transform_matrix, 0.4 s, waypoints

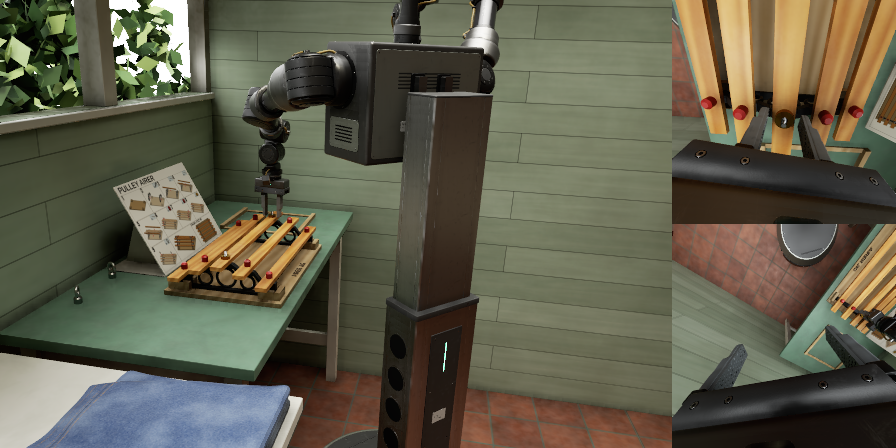R 429 -318 562, 0 0 -100, 0 100 0, 110. L 609 72 113, 0 0 -100, 81 58 0, 42. Base. Camera -1010 917 642, 79 -54 -30, -56 -83 3
right matrix: -1.000 0.001 0.000 0.429 0.001 1.000 0.001 -0.318 0.000 0.001 -1.000 0.562; gripper: 0.110
left matrix: -0.581 0.814 -0.004 0.609 0.814 0.581 0.004 0.072 0.005 -0.001 -1.000 0.113; gripper: 0.042
base: 0.000 0.000 0.000

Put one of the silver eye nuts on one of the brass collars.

right matrix: -1.000 0.000 0.001 0.429 0.000 1.000 0.001 -0.318 -0.001 0.001 -1.000 0.562
left matrix: -0.719 0.694 -0.029 0.596 0.695 0.719 -0.027 0.115 0.002 -0.040 -0.999 0.140
